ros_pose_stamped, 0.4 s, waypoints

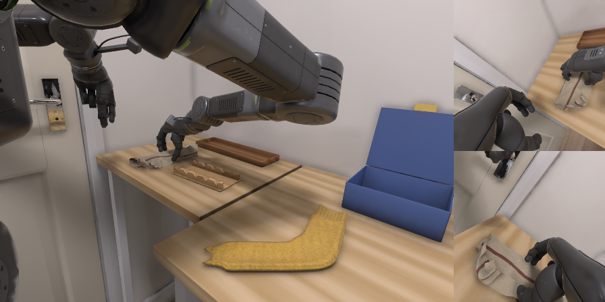R 530 -281 24, 28 19 -94, 77 54 34, 44, tips 15 20 124, 23 77 125, 6 79 125, -10 40 65, -21 39 59. L 428 -134 151, 0 0 -100, -100 -5 0, 38, tips 15 -20 124, 24 -73 125, 6 -74 125, -10 -40 66, -22 -39 59. Base. Camera -242 -285 273, 93 -22 -30, -22 -97 3
right_pose: {position: {x: 0.5297, y: -0.2810, z: 0.0245}, orientation: {x: 0.453, y: 0.875, z: 0.151, w: 0.081}}
right_gripper: {position: 0.0435}
right_thumb: {thumb_x: 0.0150, thumb_y: 0.0196, thumb_z: 0.1240}
right_index: {index_x: 0.0232, index_y: 0.0775, index_z: 0.1253}
right_middle: {middle_x: 0.0064, middle_y: 0.0787, middle_z: 0.1251}
right_ring: {ring_x: -0.0099, ring_y: 0.0404, ring_z: 0.0653}
right_little: {little_x: -0.0211, little_y: 0.0390, little_z: 0.0591}
left_pose: {position: {x: 0.4277, y: -0.1337, z: 0.1507}, orientation: {x: 0.725, y: -0.689, z: 0.002, w: 0.000}}
left_gripper: {position: 0.0382}
left_thumb: {thumb_x: 0.0148, thumb_y: -0.0202, thumb_z: 0.1242}
left_index: {index_x: 0.0237, index_y: -0.0731, index_z: 0.1253}
left_middle: {middle_x: 0.0064, middle_y: -0.0738, middle_z: 0.1253}
left_ring: {ring_x: -0.0096, ring_y: -0.0405, ring_z: 0.0656}
left_little: {little_x: -0.0217, little_y: -0.0387, little_z: 0.0593}
base: {forward: 0.0000, left: 0.0000, turn_left: 0.000}

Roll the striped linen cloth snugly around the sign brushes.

right_pose: {position: {x: 0.5276, y: -0.2828, z: 0.0229}, orientation: {x: 0.457, y: 0.874, z: 0.142, w: 0.077}}
right_gripper: {position: 0.0342}
right_thumb: {thumb_x: 0.0156, thumb_y: 0.0266, thumb_z: 0.1230}
right_index: {index_x: 0.0232, index_y: 0.0719, index_z: 0.1248}
right_middle: {middle_x: 0.0064, middle_y: 0.0736, middle_z: 0.1251}
right_ring: {ring_x: -0.0101, ring_y: 0.0403, ring_z: 0.0646}
right_little: {little_x: -0.0205, little_y: 0.0389, little_z: 0.0583}
left_pose: {position: {x: 0.4277, y: -0.1336, z: 0.1507}, orientation: {x: 0.725, y: -0.689, z: 0.001, w: 0.000}}
left_gripper: {position: 0.0384}
left_thumb: {thumb_x: 0.0148, thumb_y: -0.0196, thumb_z: 0.1246}
left_index: {index_x: 0.0238, index_y: -0.0731, index_z: 0.1258}
left_middle: {middle_x: 0.0064, middle_y: -0.0737, middle_z: 0.1253}
left_ring: {ring_x: -0.0097, ring_y: -0.0406, ring_z: 0.0652}
left_little: {little_x: -0.0215, little_y: -0.0387, little_z: 0.0594}
base: {forward: 0.0001, left: 0.0000, turn_left: 0.000}
